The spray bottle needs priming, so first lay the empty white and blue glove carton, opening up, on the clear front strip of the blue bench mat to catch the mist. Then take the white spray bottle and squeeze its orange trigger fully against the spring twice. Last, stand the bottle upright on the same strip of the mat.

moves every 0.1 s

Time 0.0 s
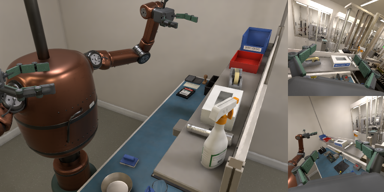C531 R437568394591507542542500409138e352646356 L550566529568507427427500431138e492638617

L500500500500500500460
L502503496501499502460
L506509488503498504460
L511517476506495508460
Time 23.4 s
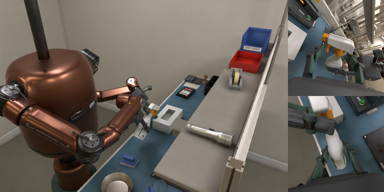C531 R497715521535588532575495434049e446655417 L508700535545531416453429448087e396707594

L499500500500500500460
L499499500500500500460
L500499500500500500463
L499499499
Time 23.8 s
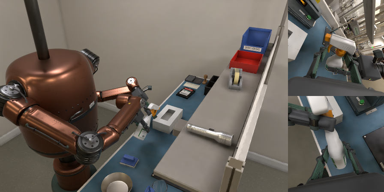C531 R497715520535588532574495433049e446656417 L508700535545531416453429448060e396707594

hold
hold
L500501500501500499500
hold
hold
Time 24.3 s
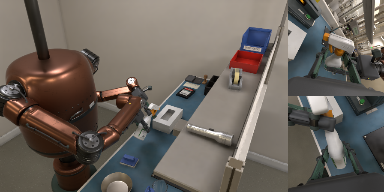C531 R497715520535588532574495433049e446656417 L508700535545531416453428449051e395707594

L501501500501500499524
hold
L500499499501500499500
L499499499
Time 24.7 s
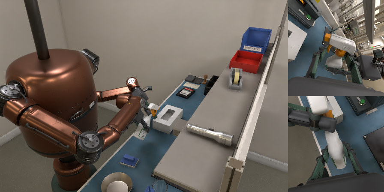C531 R496715521535588532575495434049e446656417 L509700535545531416453429448069e396707594

hold
hold
hold
hold
L500499500500500500462
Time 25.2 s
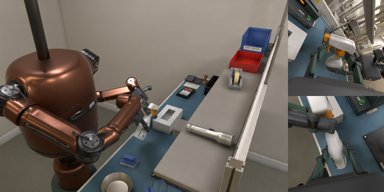C531 R497715521535588532575495434049e446655417 L508700535545531417453429448075e395707594

hold
hold
hold
R499498500
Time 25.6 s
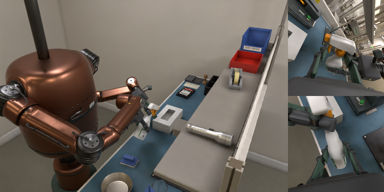C531 R497715520535588532574495433049e446656417 L508700535545531416453429448058e396707594

L499500499
hold
hold
hold
L500501500501500499536
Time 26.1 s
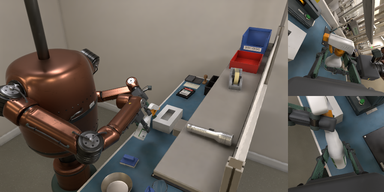C531 R497715520535588532574495433049e446656417 L508699535545531416453428449051e396707594

hold
hold
hold
hold
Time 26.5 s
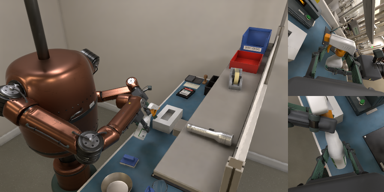C531 R496715520535588532575495433049e446655417 L508700535545531416453429448069e396707594

hold
hold
hold
hold
hold
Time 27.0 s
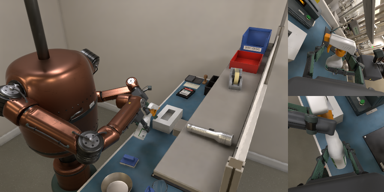C531 R496714521535588532575495434049e446655417 L508700535545531416452429448087e395707594

L495496509
L490492519
L483487534
L480482545500500499500
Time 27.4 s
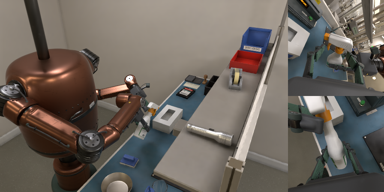C531 R496714521535588532575494434049e446655417 L505697542545532417452430447087e392705596

L483478551503502497500
R500499498501501500500 L489475553507505494500
R503496501503501497500 L499473550510507490500e513481536
R507493502506502494500 L506473548513509488500e521481537
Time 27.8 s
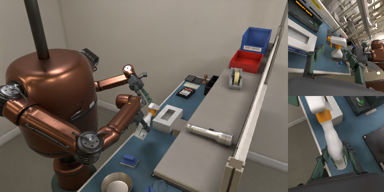C531 R497714520535588532574495433049e446656417 L501690558544535417446436445088e390698607

R511490502510503490500 L509473545514509487500
R514486501513504487500 L509473544515509487500
R515485501515504485500 L509474542514509487500
R515486501515504484500 L509476539513508488500
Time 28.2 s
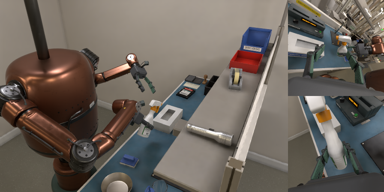C531 R502711521548577542570495429049e441661411 L504681573541543419431456442088e398690620

R515490502515505484500 L508481532510507490500
R515495502515505484500 L505486523507505493500
R515501503516505484500 L502492513504503496500
R516507503516505483500
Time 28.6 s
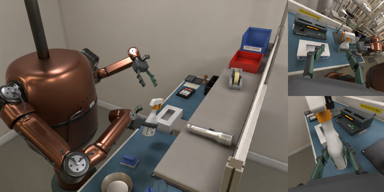C531 R508710523566554553565496424049e432672407 L506675583539547421423469444088e403685627

R516513504516504484500
R515517504514504485500e452559520
R511516503511504488500e452556527
R507513502508503491500e456549529
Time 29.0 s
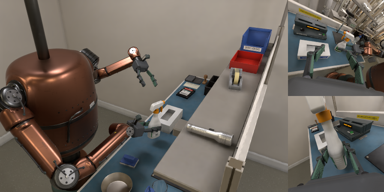C531 R513715524575533557560498420049e417691412 L506675583539547421423469444088e403684627

R504506501505502494500
hold
R500500500 L500500499
R499499500
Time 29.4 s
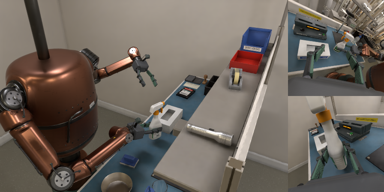C531 R514717524577529557559499420049e409698417 L506675583539547421423469444088e403684627

hold
R499499500501500500500
R499506499503500499500e493506504
R499513499505500499500e486511508
R499519499505500498500e483514511
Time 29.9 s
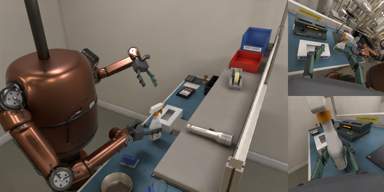C531 R514719524577527557560501420049e407700418 L506675583539547421423469444088e403685627

R500520499505500498500e486512511
R500518499
R499514499
R499507499
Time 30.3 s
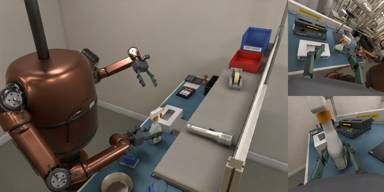C531 R514726524578523559560503420049e404703421 L506675583539547421423469444088e403685627

hold
hold
hold
R499502499500501500540
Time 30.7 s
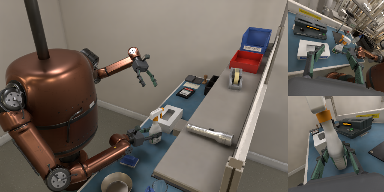C531 R514726524578523559560503420049e404703421 L506675583539547421423469444088e403685627

R499502499501501500540
R499502499501500500540
hold
hold
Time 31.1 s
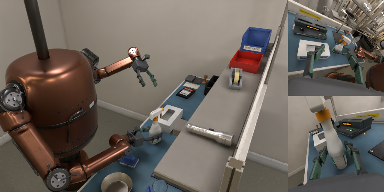C531 R514727524578523559559503420070e403703421 L506675583539547421423469444088e403685627

hold
hold
hold
hold
hold
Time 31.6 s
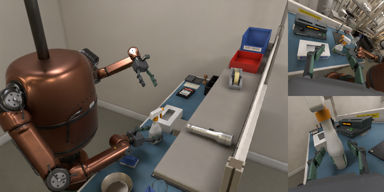C531 R514727524578523559560503420089e403703421 L506675583539547421423469444088e403685627

R499499499
R494495495e490505499
R487491490e481508496
R476484482499500501500e467512492
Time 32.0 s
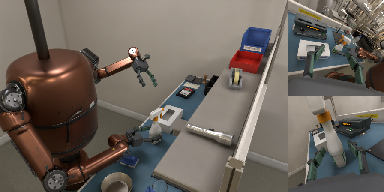C531 R512726522578523558559503420089e400705420 L506675583539547421423469444088e403685627

R468478477499500501500e458513490
R464473473496500505500e456513492
R464471474493500508500e466509492
R468470477491499511500
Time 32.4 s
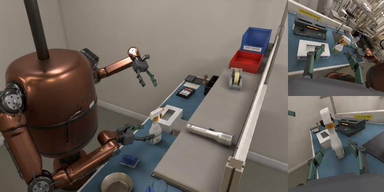C531 R499716513576531557559502420089e386709417 L506675583539547421423469444088e403685627

R473472479490499512500
R480478484491500510500
R485484489493500508500
R491492494
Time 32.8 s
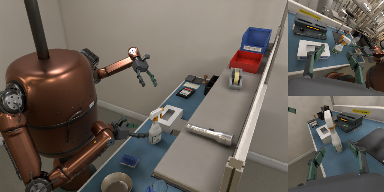C531 R492708507571546553560501420089e386708414 L506675583539547421423469444088e403685627

hold
hold
hold
hold
